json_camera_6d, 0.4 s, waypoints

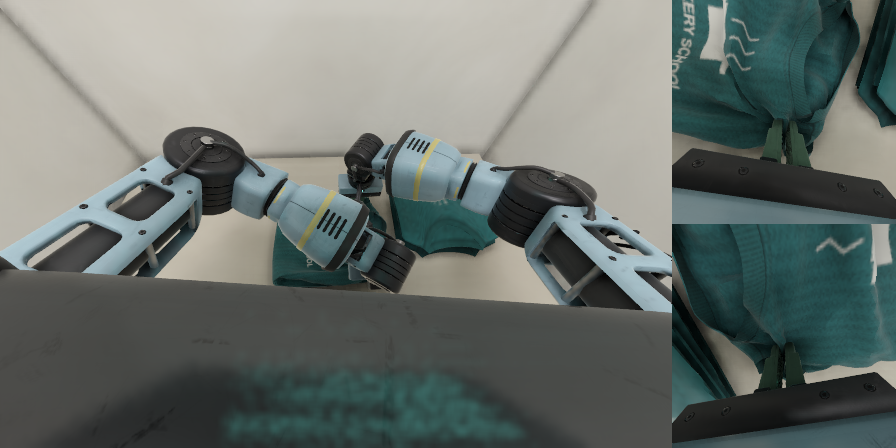R 62 -60 679, 0 44 90, -100 6 -3, 6. L 80 111 568, -2 21 98, 100 -6 4, 8. Base. Camera 1373, 0 -53 -85
{"right": {"position": [0.062, -0.060, 0.679], "rotation": [0.071, 0.898, -0.435, -0.997, 0.063, -0.035], "gripper": 0.006}, "left": {"position": [0.080, 0.111, 0.568], "rotation": [-0.062, -0.977, 0.206, 0.998, -0.056, 0.036], "gripper": 0.008}, "base": [0.000, 0.000, 0.000]}

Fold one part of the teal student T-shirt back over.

{"right": {"position": [0.062, -0.077, 0.651], "rotation": [0.072, 0.894, -0.443, -0.997, 0.062, -0.035], "gripper": 0.000}, "left": {"position": [0.077, 0.094, 0.541], "rotation": [-0.063, -0.976, 0.208, 0.998, -0.057, 0.035], "gripper": 0.006}, "base": [0.000, 0.000, 0.000]}
